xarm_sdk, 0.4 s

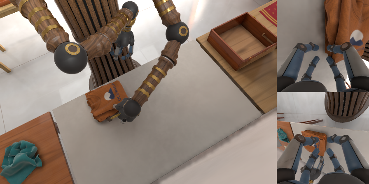R 268 53 994, 9 -42 -90, 61 74 -28, 46, tips 0 -32 179, 32 0 179, 0 33 179, -33 1 179. L 556 -22 834, -36 -12 -93, -55 -77 31, 45, tips 0 32 179, 32 0 179, 0 -32 179, -32 0 179. Base. Camera 944 -10 1855, -42 9 -90, 36 93 -7
right.set_servo_cartesian([268.4, 53.2, 994.2, -162.8, 18.8, 146.2])
right.set_gripper_position(200)
right.move_thumb(0.0, -32.4, 178.9)
right.move_index(32.2, 0.1, 179.1)
right.move_middle(-0.3, 33.1, 178.9)
right.move_ring(-32.7, 0.5, 179.3)
left.set_servo_cartesian([556.2, -22.3, 833.6, 161.4, 12.2, -39.7])
left.set_gripper_position(195)
left.move_thumb(0.0, 32.5, 178.5)
left.move_index(32.2, 0.3, 179.3)
left.move_middle(-0.2, -32.0, 178.9)
left.move_ring(-32.4, -0.4, 178.8)
base.move(0.0, 0.0, 0.0)

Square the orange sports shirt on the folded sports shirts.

right.set_servo_cartesian([266.9, 57.3, 996.7, -162.9, 18.8, 146.2])
right.set_gripper_position(199)
right.move_index(32.6, 0.1, 179.2)
right.move_middle(-0.1, 33.0, 179.0)
left.set_servo_cartesian([553.4, -22.5, 833.4, 161.4, 12.2, -39.7])
left.set_gripper_position(196)
left.move_index(32.3, 0.3, 179.3)
left.move_middle(-0.2, -31.8, 178.9)
left.move_ring(-33.0, 0.3, 179.5)
base.move(0.0, -0.1, 0.0)
